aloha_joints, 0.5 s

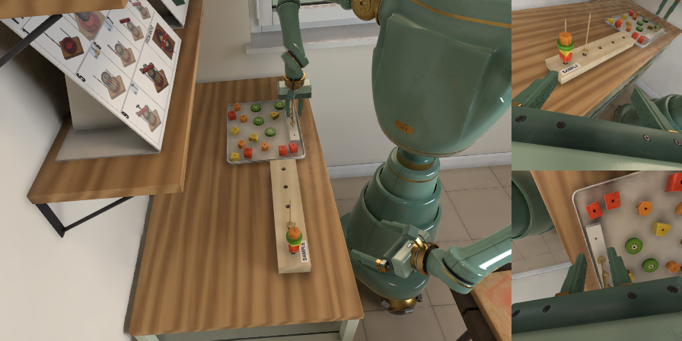R joints 5 89 -41 136 79 -75 23, 239 -365 902, 0 0 -100, 79 -62 0, 32. L joints 32 34 -27 78 128 -89 -55, 486 162 939, 5 -89 -45, -100 -5 0, 110. Torso joints 395. Camera 986 400 1719, -41 -56 -72, -77 64 -6
[0.552, 0.591, -0.479, 1.366, 2.236, -1.546, -0.951, 1.00, 0.095, 1.556, -0.723, 2.371, 1.379, -1.312, 0.400, 0.29, 0.395]

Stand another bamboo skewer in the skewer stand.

[0.552, 0.591, -0.479, 1.366, 2.236, -1.546, -0.950, 1.00, -0.007, 1.700, -0.867, 2.301, 1.162, -0.945, 0.291, 0.29, 0.395]
